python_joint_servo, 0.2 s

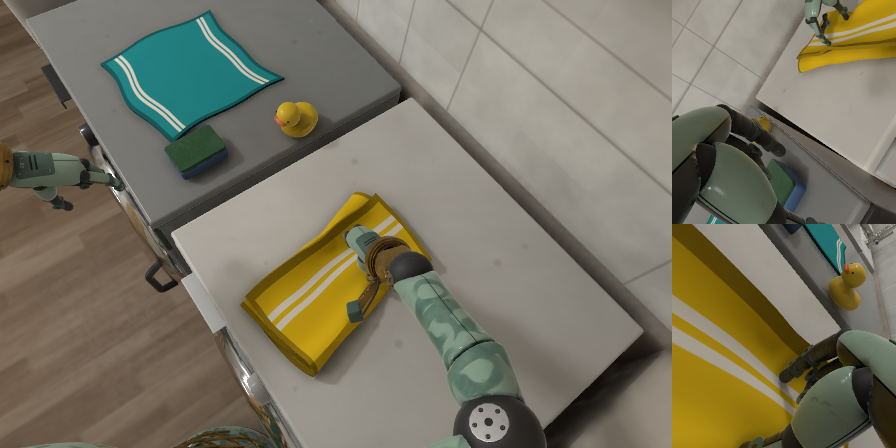R joints 121 51 33 94 -69 -22 -11, 470 -237 25, 5 -9 -100, 81 59 -1, 37, tips 13 5 105, 14 73 106, 5 36 61. L joints 125 55 56 97 -51 -42 -36, 451 156 143, 15 -8 -99, -50 86 -14, 42, tips 13 -2 105, 12 -77 105, 6 -37 63. Torso joints 658. Camera 191 -200 710, 44 2 -90, 15 -99 6
right.servo_j([2.106, 0.888, 0.581, 1.636, -1.211, -0.376, -0.191])
right.gripper.move(0.037)
right.move_thumb(0.013, 0.005, 0.105)
right.move_index(0.014, 0.073, 0.106)
right.move_middle(0.005, 0.036, 0.061)
left.servo_j([2.188, 0.954, 0.974, 1.689, -0.888, -0.729, -0.633])
left.gripper.move(0.042)
left.move_thumb(0.013, -0.002, 0.105)
left.move_index(0.012, -0.077, 0.105)
left.move_middle(0.006, -0.037, 0.063)
torso.move(0.658)

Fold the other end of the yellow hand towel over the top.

right.servo_j([2.103, 0.887, 0.580, 1.632, -1.212, -0.374, -0.193])
right.gripper.move(0.010)
right.move_thumb(0.013, 0.023, 0.104)
right.move_index(0.014, 0.056, 0.105)
right.move_middle(0.005, 0.036, 0.058)
left.servo_j([2.189, 0.954, 0.974, 1.690, -0.888, -0.729, -0.632])
left.gripper.move(0.043)
